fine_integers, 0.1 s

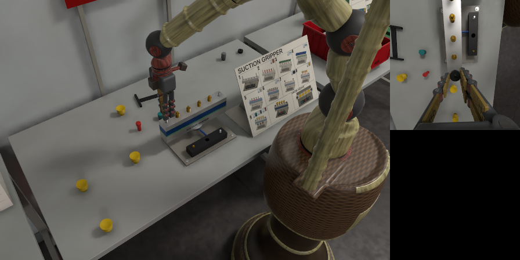R 511 306 202, 0 0 -100, -99 14 0, 27. Base. Camera -195 831 1018, 50 -48 -72, -70 -72 -1
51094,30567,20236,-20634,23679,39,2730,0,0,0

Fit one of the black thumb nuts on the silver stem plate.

51151,30624,20008,-20634,23679,33,1868,-4,-17,0
